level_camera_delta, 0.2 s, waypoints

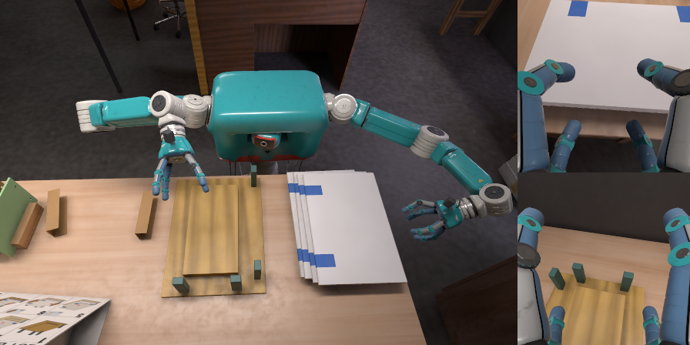R -171 604 366, 22 40 -89, -75 65 10, 126, tips 0 -73 123, 72 0 123, 0 72 123, -72 0 123. L 475 796 370, -82 57 -8, -47 -59 66, 78, tips 0 48 123, 43 0 123, 0 -43 123, -43 0 123. Base. Camera 955, 2 82 57, 100 -2 0

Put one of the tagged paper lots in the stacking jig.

R500500500500499501500m500500500 L510535495500502499485t500494500i488500500m500512500r512500500 B500500500
